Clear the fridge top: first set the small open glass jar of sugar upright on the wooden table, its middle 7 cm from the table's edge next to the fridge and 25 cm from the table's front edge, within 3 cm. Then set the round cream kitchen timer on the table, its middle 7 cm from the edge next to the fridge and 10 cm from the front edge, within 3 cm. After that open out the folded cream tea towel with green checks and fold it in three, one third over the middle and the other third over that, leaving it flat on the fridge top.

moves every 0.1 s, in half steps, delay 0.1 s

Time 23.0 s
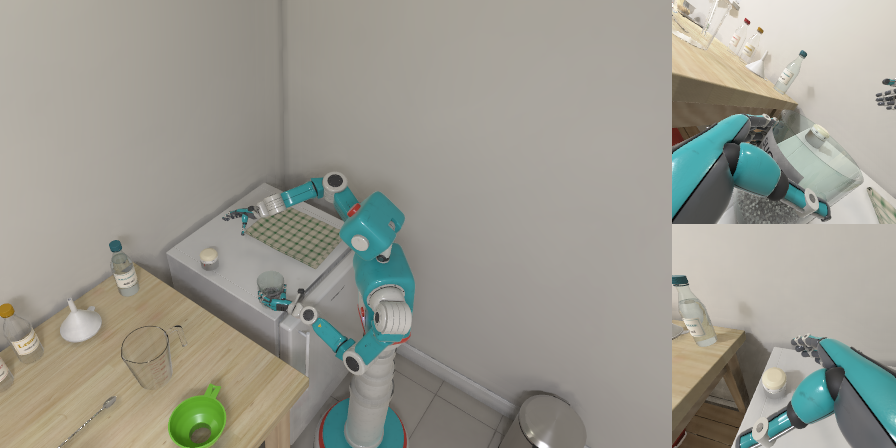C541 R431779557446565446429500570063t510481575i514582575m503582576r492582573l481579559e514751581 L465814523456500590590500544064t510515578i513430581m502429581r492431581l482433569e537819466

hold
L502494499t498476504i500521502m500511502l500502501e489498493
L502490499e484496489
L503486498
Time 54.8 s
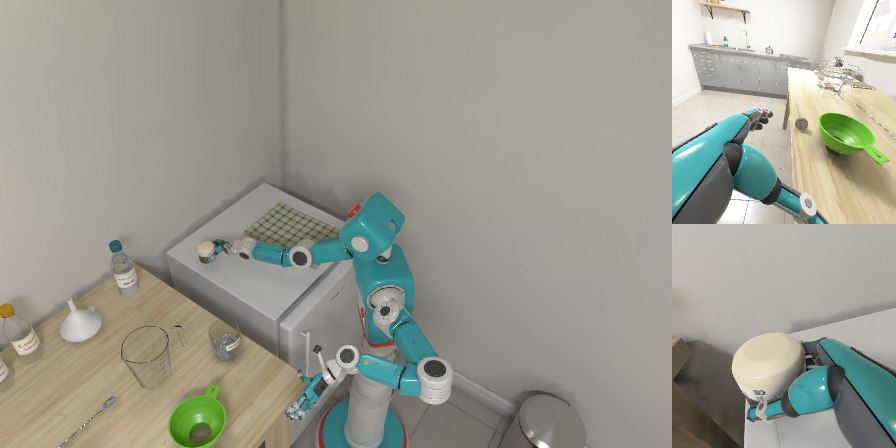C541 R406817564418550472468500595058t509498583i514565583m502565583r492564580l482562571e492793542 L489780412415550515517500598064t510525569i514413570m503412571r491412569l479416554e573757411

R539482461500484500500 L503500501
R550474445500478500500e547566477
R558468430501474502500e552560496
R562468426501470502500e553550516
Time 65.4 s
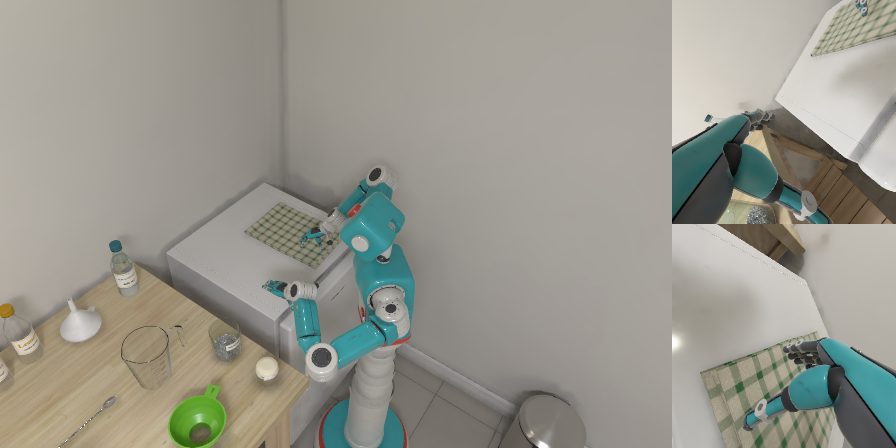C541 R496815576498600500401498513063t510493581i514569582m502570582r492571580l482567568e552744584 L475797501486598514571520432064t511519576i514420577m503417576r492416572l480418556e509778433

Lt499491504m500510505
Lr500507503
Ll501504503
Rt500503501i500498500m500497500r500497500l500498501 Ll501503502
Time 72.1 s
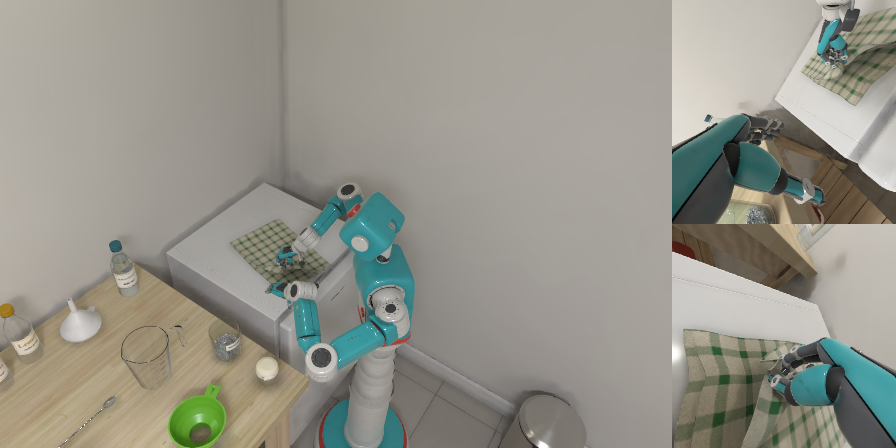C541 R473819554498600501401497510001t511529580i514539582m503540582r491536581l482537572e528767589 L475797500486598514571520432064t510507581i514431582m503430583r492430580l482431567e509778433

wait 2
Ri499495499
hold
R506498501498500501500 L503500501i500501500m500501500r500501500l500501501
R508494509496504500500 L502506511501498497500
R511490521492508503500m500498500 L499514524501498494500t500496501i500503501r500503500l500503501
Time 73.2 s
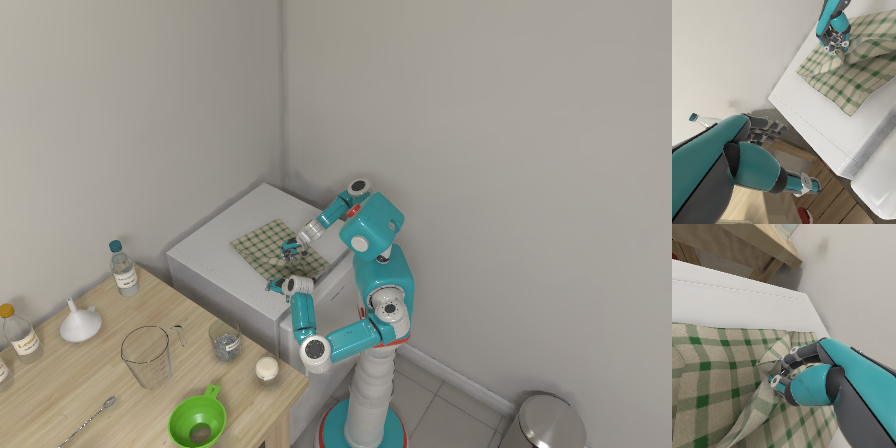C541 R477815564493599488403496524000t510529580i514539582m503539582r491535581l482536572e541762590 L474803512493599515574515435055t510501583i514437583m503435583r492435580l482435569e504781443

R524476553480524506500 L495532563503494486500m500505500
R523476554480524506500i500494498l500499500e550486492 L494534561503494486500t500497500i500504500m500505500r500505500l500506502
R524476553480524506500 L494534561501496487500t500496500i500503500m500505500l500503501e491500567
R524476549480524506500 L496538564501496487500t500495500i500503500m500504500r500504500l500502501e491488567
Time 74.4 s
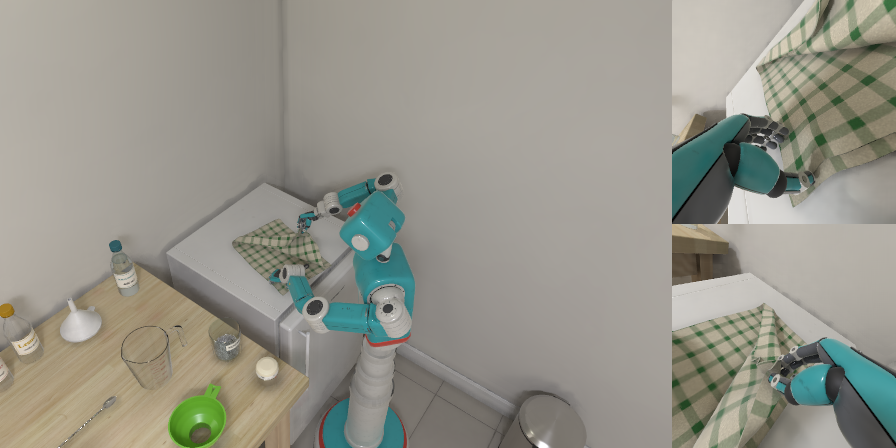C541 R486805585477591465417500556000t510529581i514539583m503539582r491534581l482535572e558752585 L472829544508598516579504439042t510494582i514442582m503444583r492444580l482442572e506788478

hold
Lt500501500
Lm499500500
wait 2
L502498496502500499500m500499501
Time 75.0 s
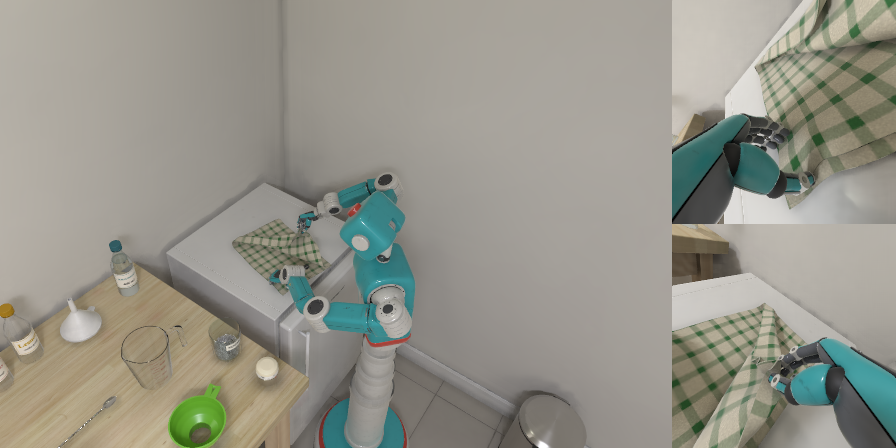C541 R486805585477591465417500556000t510529581i514539583m503539582r491534581l482535572e558752585 L471829544508598516579504439041t509494582i514444582m502444582r492444580l482442572e507788478

L502494496505502497500t501498500i500503501m500502501r500502500l500502500
L502492496505504497500t500496500i500505501m500505501r500505500l500505500
L501494497503502498500i500505500
L502500499t500498500i500501500m500501500r500506500l500506500
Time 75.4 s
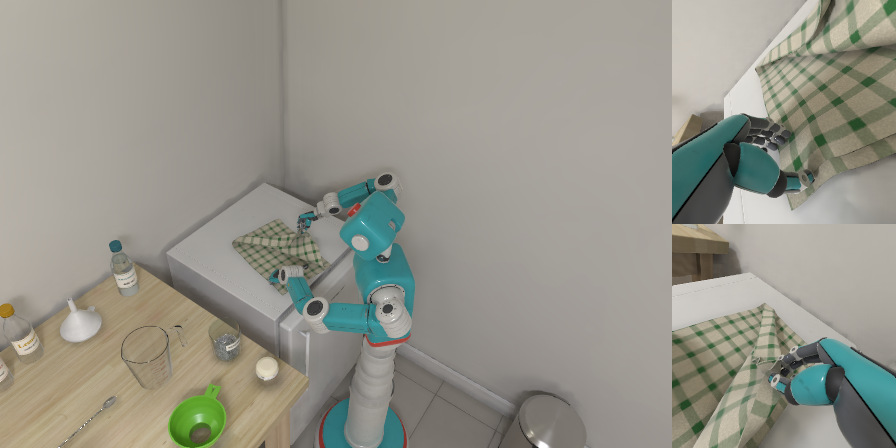C541 R486805585477591465417500556000t510529581i514539583m503539582r491534581l482535572e558752585 L471828544510598519578504438034t510492582i514448583m502448583r492448580l482446572e506788478

L502506499t501492499i500504499m500503499r500506500l500506500
L503506498t501488498i500506499m500504499r500505500
Lt501488498l500503500
Lt500493499m500504500r500503500l500503500
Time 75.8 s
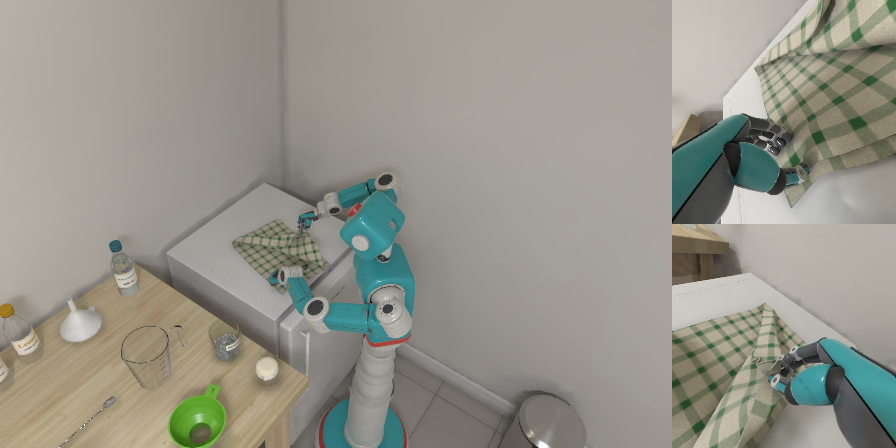C541 R486805585477591465417500556000t510529581i514539583m503539582r491534581l482535572e558752585 L471829544510598519578504438021t511482581i514453582m503450582r492453580l482452572e507788478

Li500502500m500504500r500504500l500504500
Lm500504500
Li500502500r500503500l500503500
Lt500495499i500504500m500504500r500503500
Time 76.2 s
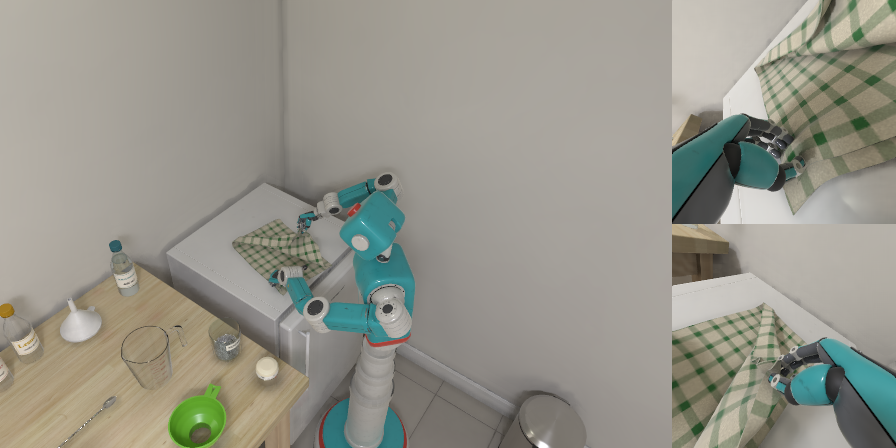C541 R486805585477591465417500556000t510529581i514539583m503539582r491534581l482535572e558752585 L471829544510598519578504438016t511480581i514455582m503453582r492457580l482456572e507788478

Lm500504500l500502500
Lt500495499i500503499m500504500
Lt500496499i500503499m500504500r500502500l500503500
Li500503499r500502500
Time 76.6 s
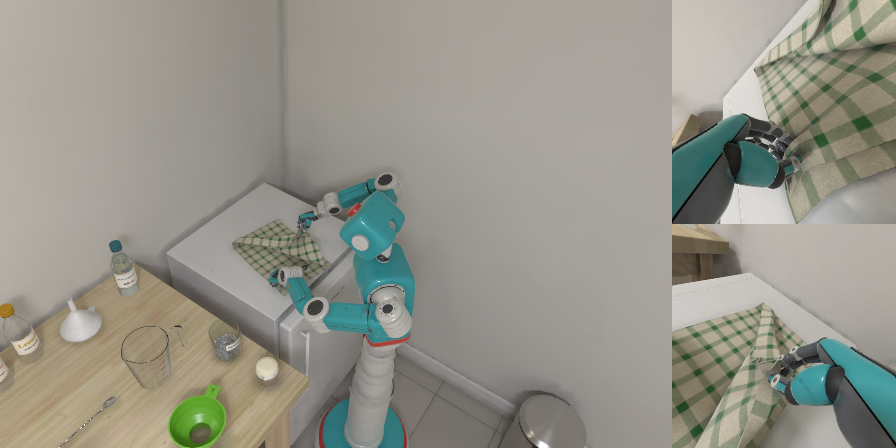C541 R486805585477591465417500556000t510529581i514539583m503539582r491534581l482535572e558752585 L471829544510598519578504438007t511475580i514460581m503457582r492460580l482458572e507788478

L503498498m500503500
Lt500498500r500501501l500501500
Lm500502500r500501501l500501500
L505498497t500498500i500502500m500502500
Lt500497499m500502500r500502500l500502500
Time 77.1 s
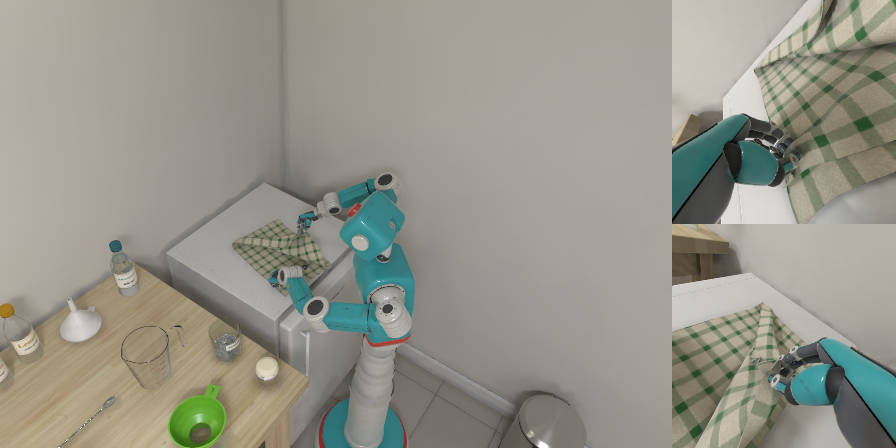C541 R486805585477591465417500556000t510529581i514539583m503539582r491534581l482535572e558752585 L471829544510598519578504438003t511473580i514461581m503459582r492462580l482461572e507788478

L506488494i500503500m500502500
L508474490m500502500
L510464489t500497499r500502500l499501500
L508462490t500496499i500503499m500502500l499501500
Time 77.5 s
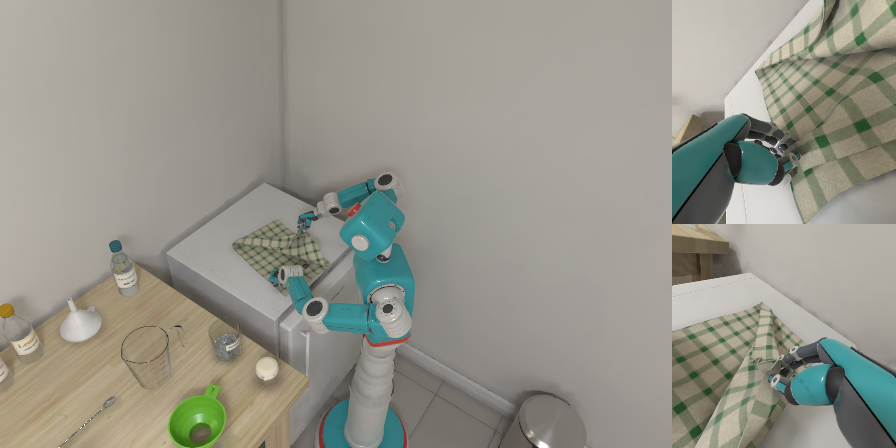C541 R486805585477591465417500556000t510529581i514539583m503539582r491534581l482535572e558752585 L471826543510598519578504438002t511473580i514462582m503461582r492464580l482462572e505787476

L506474491i499504499l500502500
L504488495
L503496498t500495499r500502500
Li500505498m500502499l500501500
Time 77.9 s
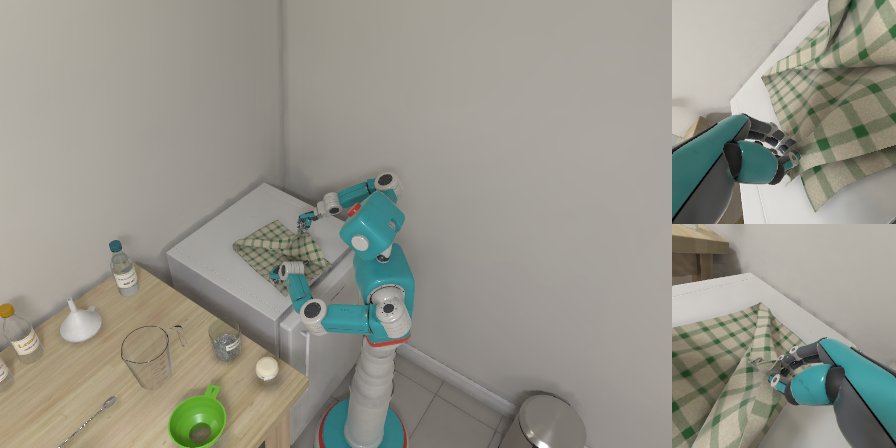C541 R486805585477591465417500556000t510529581i514539583m503539582r491534581l482535572e558752585 L472822542510598519578504438001t510473580i513462582m503462582r492465581l482464572e504785474

hold
Lt501494498m500503499r500502499l500501500
hold
hold
Ll500501500
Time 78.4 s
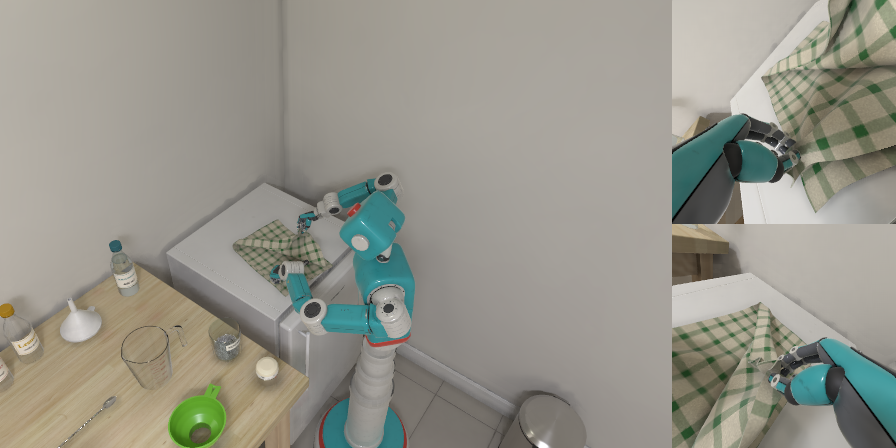C541 R486805585477591465417500556000t510529581i514539583m503539582r491534581l482535572e558752585 L472822542510598519578504438000t511472581i514462582m503463582r491467580l482466572e504785474

R504496500 L503496498
R506490506499506503500 L507488496502502503500
R509484514499512506500 L507476493506502506500
R512472526500520507500 L507460489509504511500e489486476
R515462535498528508500 L510448486511506514500e487480468
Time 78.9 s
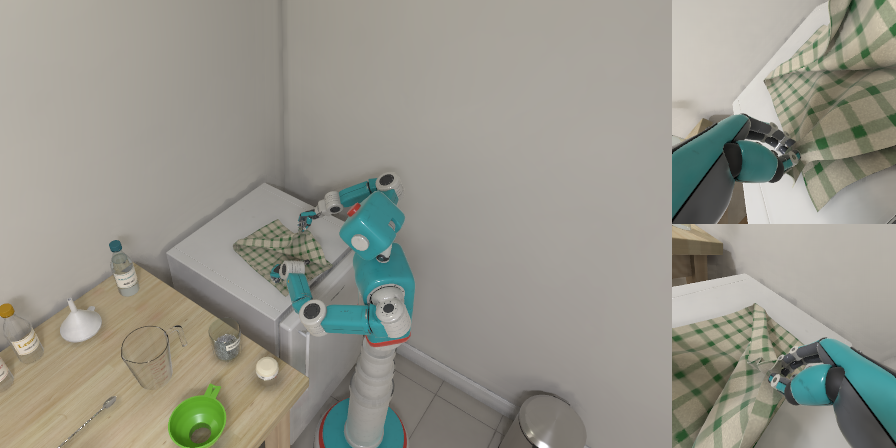C541 R487803588472590466420498560000t510529581i514539583m503539582r491534581l482535572e561751583 L472818542508597522577508437000t511472581i514462582m503463582r491467580l482466572e503784471

R518456543498532511500 L511440488515506516500e488472465
R519454549499534513500 L511436488517506515500e490472466
R522452550500534512500 L510436489515508516500e492472472
R524452546498534511500 L510436489516508518500e492466472
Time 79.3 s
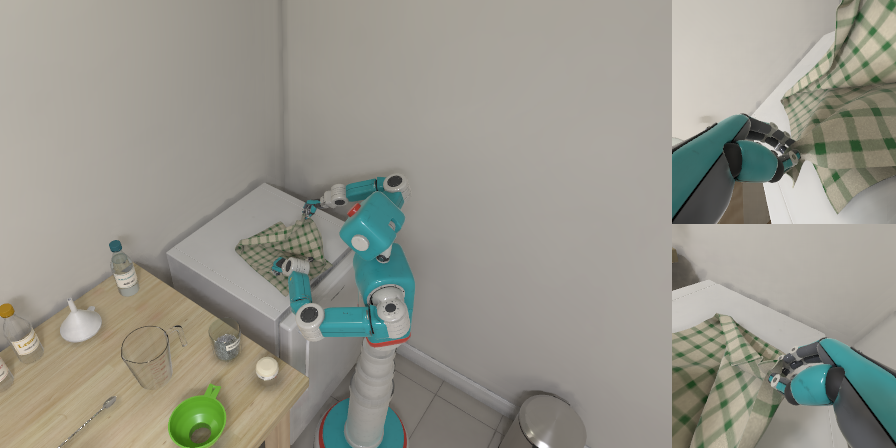C541 R490794598458587473437494577000t510529581i514539583m503539582r491534581l482535572e567750580 L474806540498595532573523435000t511472581i514462582m503463582r492467580l482466572e501778463

R522450545498534511500 L510436489516506518500e495468473
R520450547499536513500 L511436488516506518500
R521452548500536512500 L510436489516506518500
R520452547500534512500 L507436489515508516500
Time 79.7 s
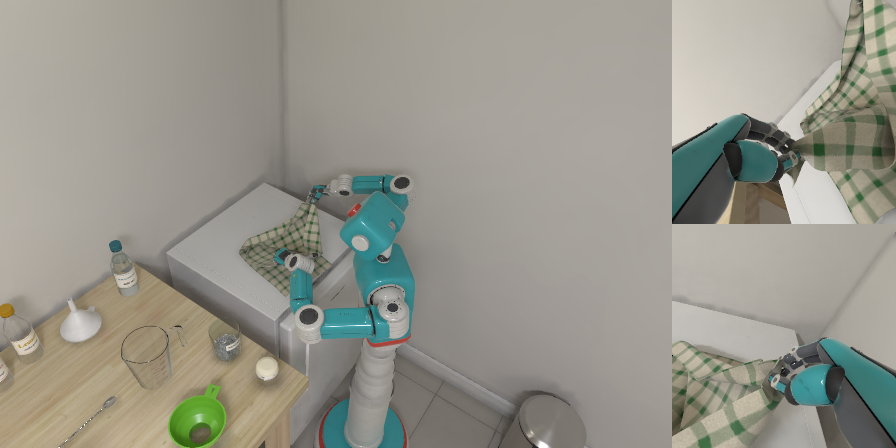C541 R494784608446583484459491591000t510529580i514539583m503539582r491534581l482535572e570748577 L475792538487589543565540436000t511472581i514462582m503463582r492467580l482466572e500773457

R520450547499534513500 L507436489515508516500
R520450547499534513500e500512504 L509436487516506518500
R522452545498534511500e500528512 L510436486518506517500
R523452547498534511500e495530515 L509436485516506518500
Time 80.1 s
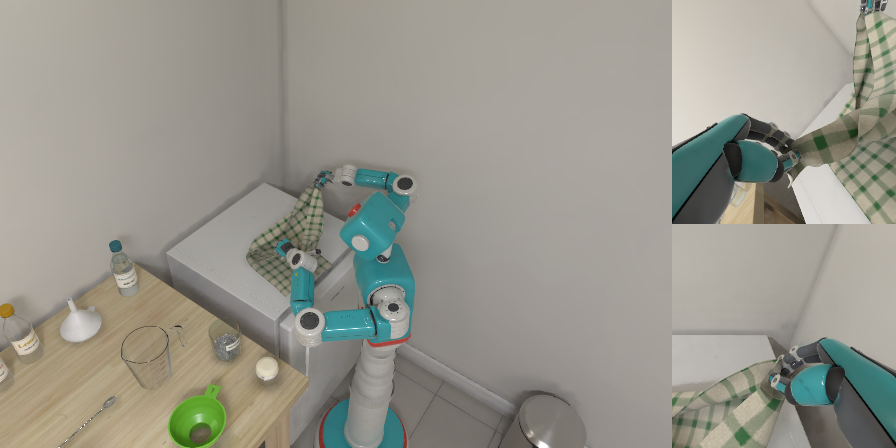C541 R497773618437577498484489598000t510529580i514539583m503539582r491534581l482535572e571751577 L476778536479582554556555438000t511472581i514462582m503463582r492467580l482466572e500771453

R522452545500534512500e489526516 L510436486516508518500
R518448540501534513500e483522518 L514434489518506517500
R518440532502528515500e483524518 L517428489519504519500
R520432520506522517500e485526517 L518420491522504519500
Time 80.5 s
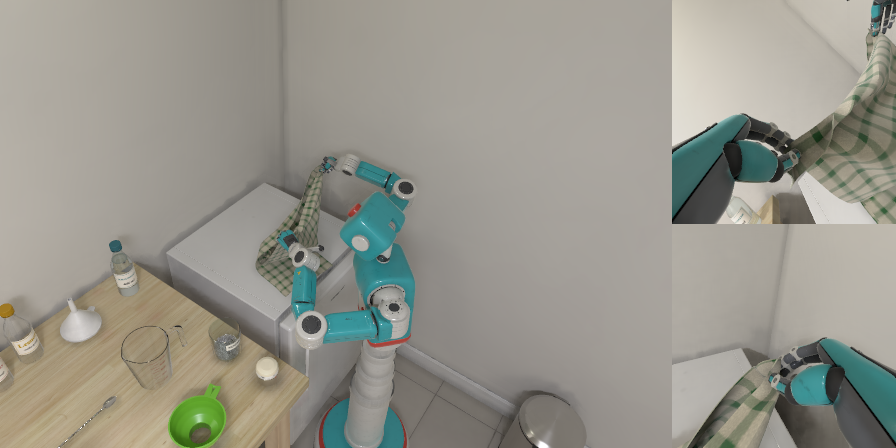C541 R501763628432572514509489599000t510529580i514539583m503539582r491534581l482535572e569756581 L478764534472571564545569444000t511472581i514462582m503463582r492467580l482466572e501768449

R524420508513516520500e485526514 L521412492526502522500
R525410498517512523500e484522512 L522408491528500522500
R523406492517508523500e485506510 L522408491528500522500
R522404491517508523500 L521408492528500522500
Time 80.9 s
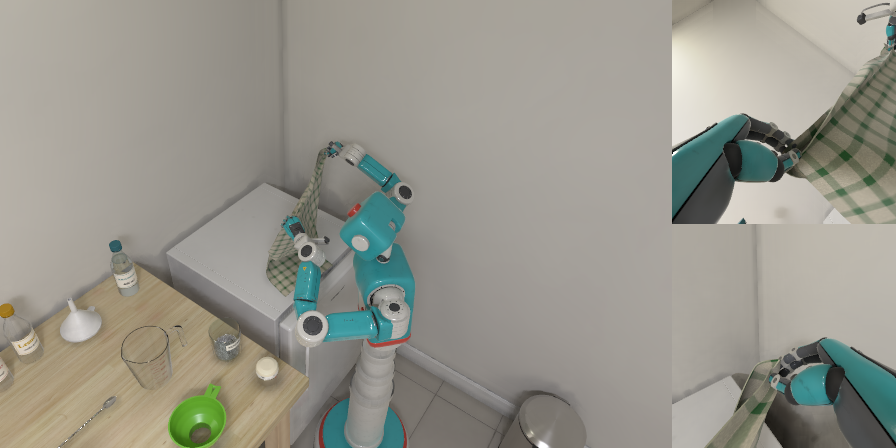C541 R505745630424559528522483596000t510529581i514539582m503539582r491534581l482535572e566760583 L481745533463553576533584457000t512472581i514461582m503464582r492467580l482466572e501766450

R521404489518508522500 L523408492529500524500
R520404490519508523500 L523408492529498524500
R521406492518508524500 L522408491530498521500i500506499
R523408492517508523500 L522408491530500521500e496480524
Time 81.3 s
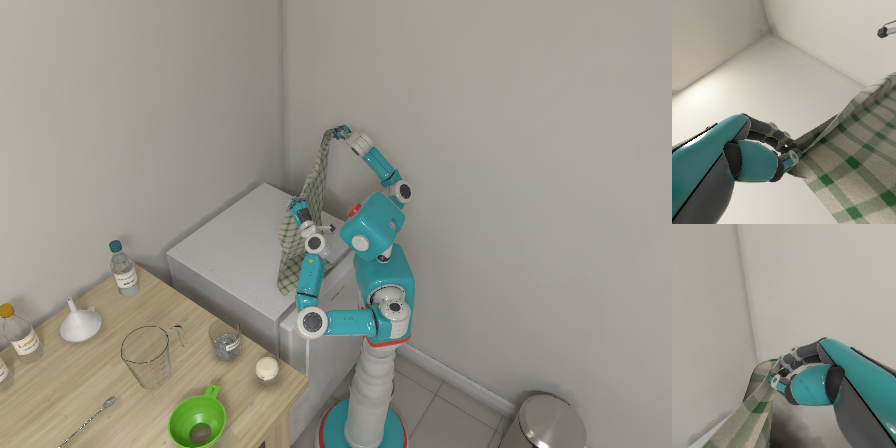C541 R509725629418542539531475592000t510529581i514539583m503539582r491534581l482535572e564754583 L485725532455529585518595476000t512472581i514462582m503464582r492467580l482466572e500763455

R525406491518508522500 L525408491528500522500i500506498e503462517
R527404490518508522500 L529406494526498522500m500502500r500501500l500501500e507448515
R531404490517508520500 L532404491522498517500t499493497i499506498e514432508
R537404491518508517500e480458491 L537402491516496511500e523420502
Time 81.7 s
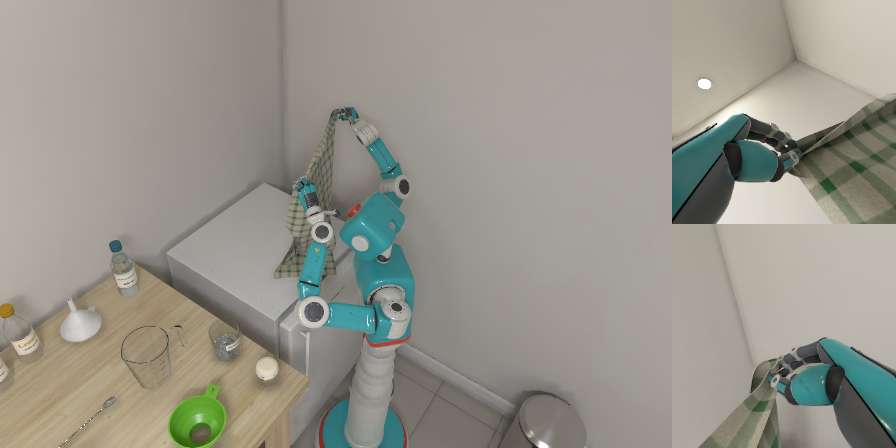C541 R514705627415524548540470586000t510529581i514539583m503539582r491534581l482535572e562746581 L490705530452505588504600496000t512473581i514462583m503464582r491467580l482467572e502752457

R541402490519508514500e473460491 L543402489509494506500m500502499e535412499
R546406490517508513500e474456485 L548404486504494502500i500506498m500502499r500501500e543414501
R547412489516508511500e477454479 L550408485503494501500t500492497e549422502
R546420487515508509500e478456476 L548416486503494501500
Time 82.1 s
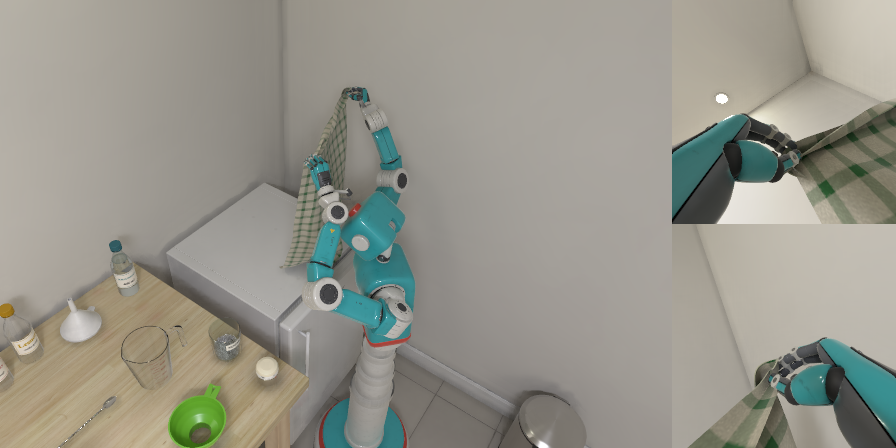C541 R522685626417509555548463580000t510529581i514539583m503539582r491534581l482535572e558736577 L498685528449499586500600501000t511473581i513463583m503465582r491468580l482467572e510734457

R536440489513506509500e478464481 L537436488501494502500
R523460492509504506500e485476484 L525460491
R511480495e492486491 L511480495
R505492497e496494498
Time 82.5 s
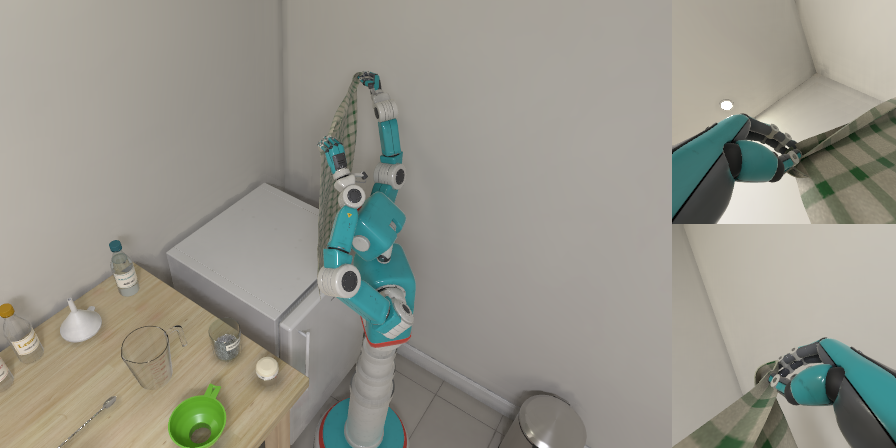C541 R528674624418501558553460575000t510529581i514539583m503539582r491534581l482535572e555731574 L505673527446498584499600502000t512473581i514463583m503464582r491468581l482467572e517727457

L502500496
hold
hold
hold
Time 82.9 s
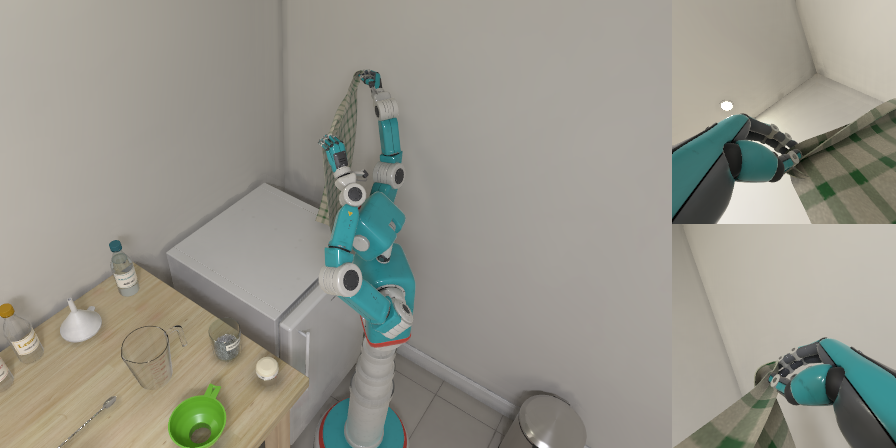C541 R528673624419501558553460575000t510529581i514539583m503539582r491534581l482535572e555731574 L505673527446498584499600502000t512473581i514463583m503464582r491468581l482467572e517727457

hold
hold
hold
hold
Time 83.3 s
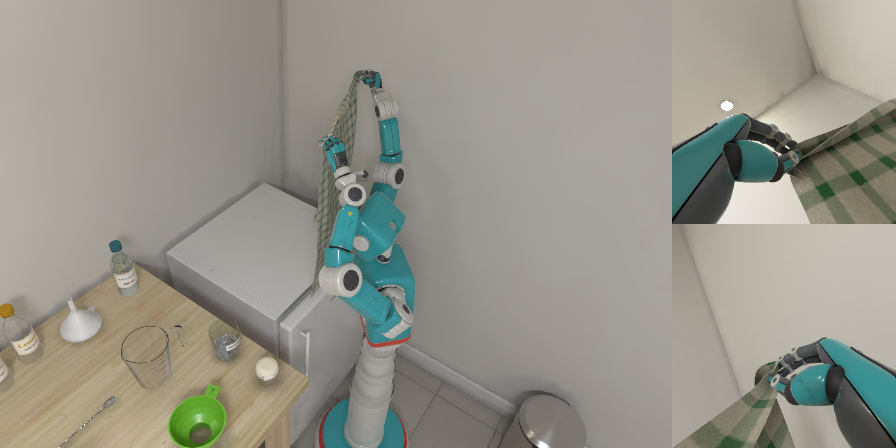C541 R529673624419501558553460575000t510529581i514539583m503539582r491534581l482535572e555731574 L505673527446498584499600502000t512473581i514463583m503464582r491468581l482467572e517727457

hold
hold
hold
hold
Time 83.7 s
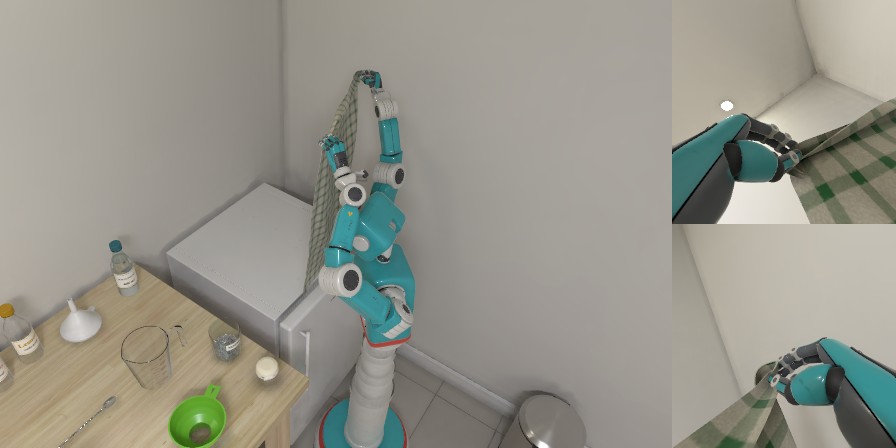C541 R529673624419501558553460575000t510529581i514539583m503539582r491534581l482535572e555731574 L505673527446498584499600502000t512473581i514463583m503464582r491468581l482467572e517727457

hold
hold
hold
hold
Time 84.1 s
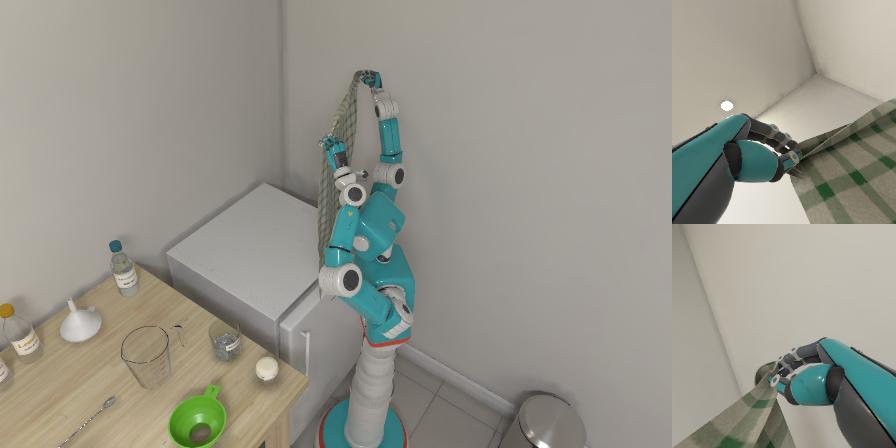C541 R529673624419501558553460575000t510529581i514539583m503539582r491534581l482535572e555731574 L505673527446498584499600502000t512473581i514463583m503464582r491468581l482467572e517727457

hold
hold
hold
hold
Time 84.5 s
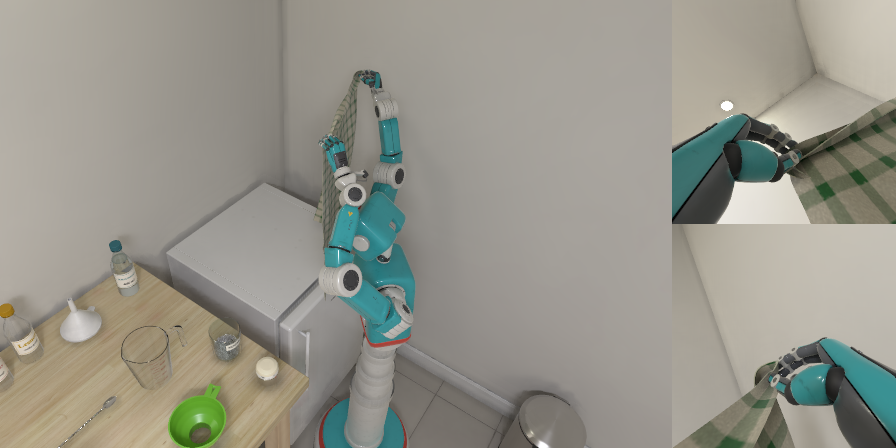C541 R529673624419501558553460575000t510529581i514539583m503539582r491534581l482535572e555731574 L505673527446498584499600502000t512473581i514463583m503464582r491468581l482467572e517727457

hold
hold
hold
hold
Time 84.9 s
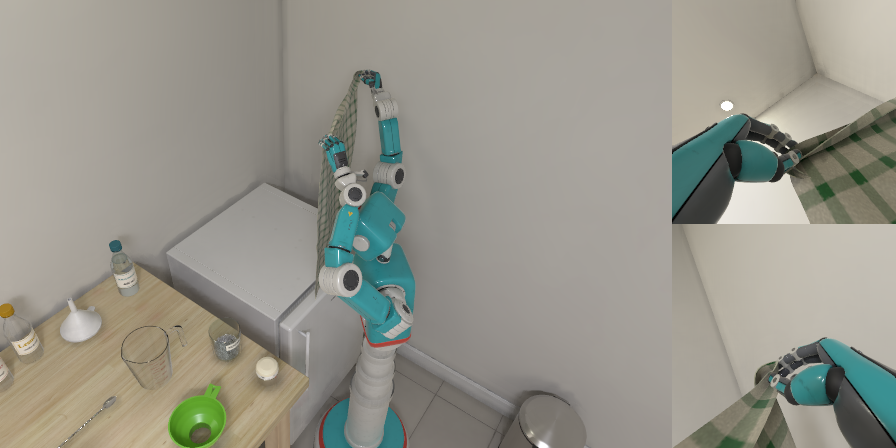C541 R529673624419501558553460575000t510529581i514539583m503539582r491534581l482535572e555731574 L505673527446498584499600502000t512473581i514463583m503464582r491468581l482467572e517727457

hold
hold
hold
hold
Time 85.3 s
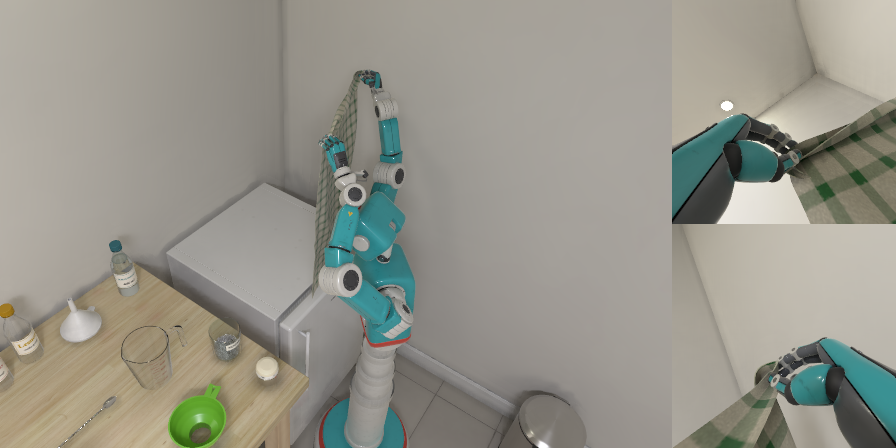C541 R529673624419501558553460575000t510529581i514539583m503539582r491534581l482535572e555731574 L505673527446498584499600502000t512473581i514463583m503464582r491468581l482467572e517727457

hold
hold
hold
hold
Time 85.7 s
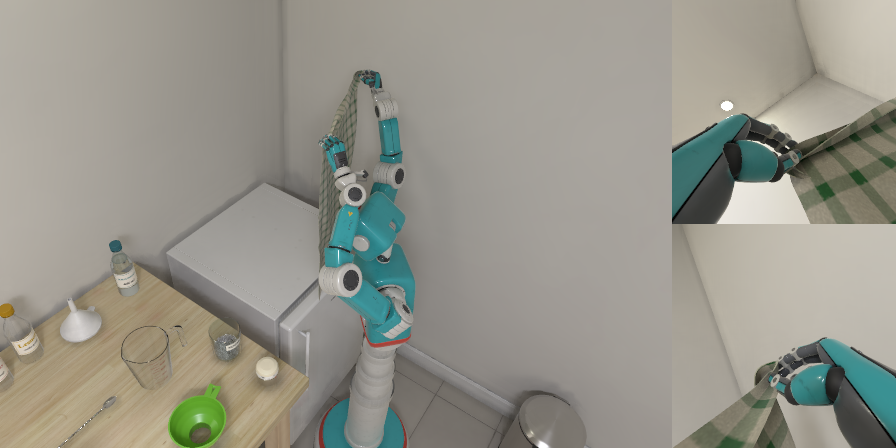C541 R529673624419501558553460575000t510529581i514539583m503539582r491534581l482535572e555731574 L505673527446498584499600502000t512473581i514463583m503464582r491468581l482467572e517727457

hold
hold
hold
hold
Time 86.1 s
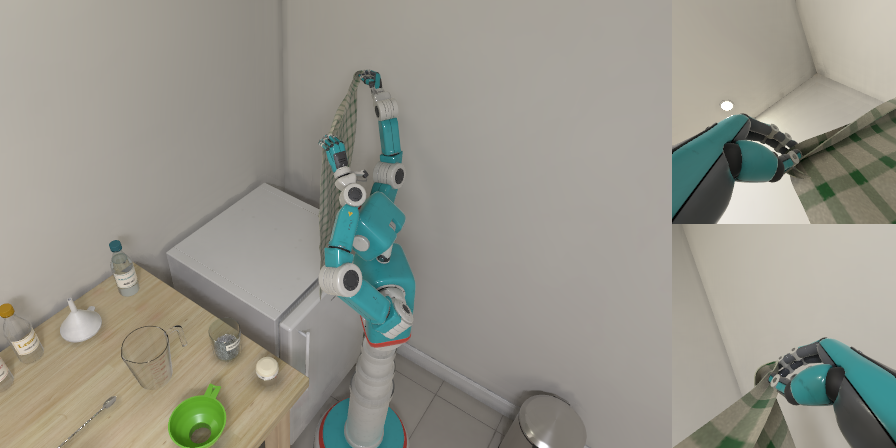C541 R529673624419501558553460575000t510529581i514539583m503539582r491534581l482535572e555731574 L505673527446498584499600502000t512473581i514463583m503464582r491468581l482467572e517727457

hold
hold
hold
hold
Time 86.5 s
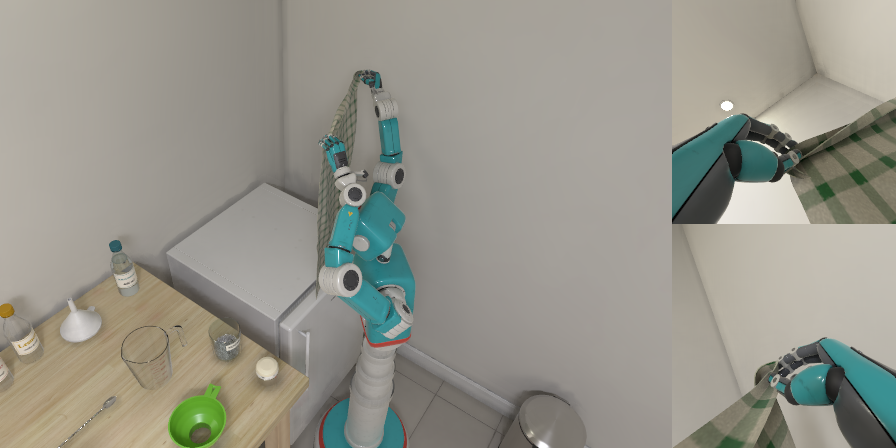C541 R529673624419501558553460575000t510529581i514539583m503539582r491534581l482535572e555731574 L505673527446498584499600502000t512473581i514463583m503464582r491468581l482467572e517727457

hold
hold
R516500495500504500500 L511500495500504500500
R531502492497508499500e504508507 L519504493500510500500
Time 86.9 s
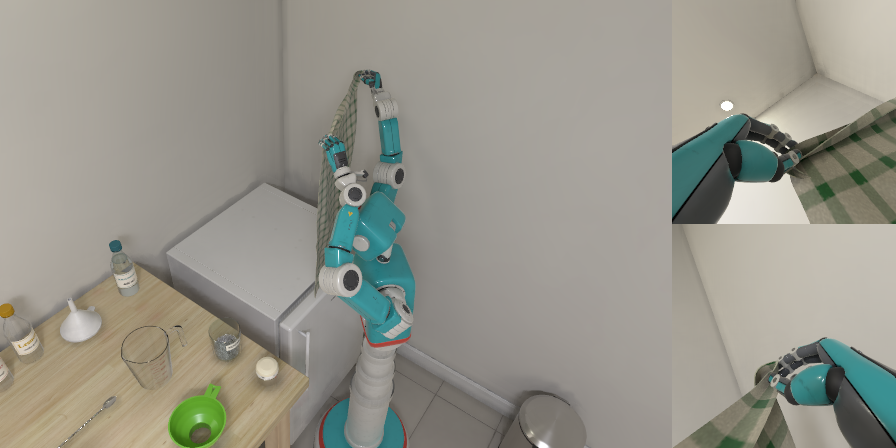C541 R529673624419501559554460574000t510529581i514539583m503539582r491534581l482535572e555731574 L505673527447498585500600502000t512473581i514463583m503464582r491468581l482467572e517727457

R550506485497514499500e509514511 L533510489500518500500
R562512482497518499500e518520510 L541514486500524500500
R564522481496520498500 L540522484500526500500
R553532483492518495500 L534532486500528500500
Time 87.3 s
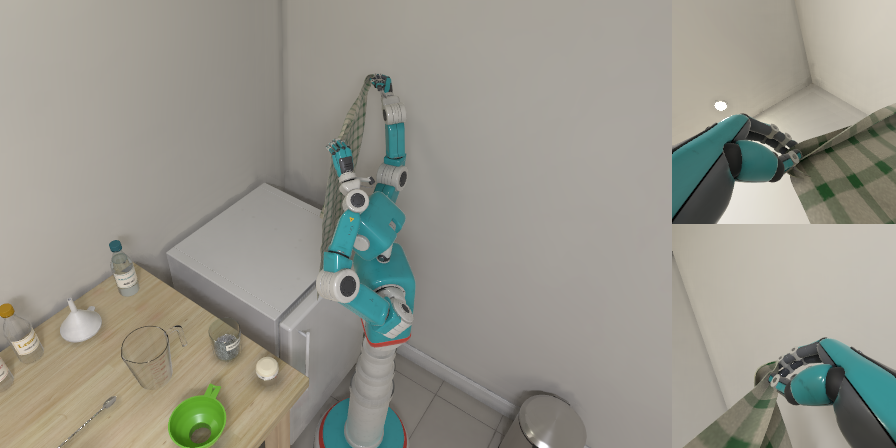C541 R541676621427503568562461569000t510529581i514539583m503539582r491534581l482535572e559735575 L512676525461498592500600502000t512473581i514463583m503465582r491468581l482467572e515730453

R530548491487510494500e507534522 L516550492500526500500
R506562498482502495500 L500562496500522500500
R483566503481498493500 L484566501498516501500
R468558506484496494500 L474562504497510499500
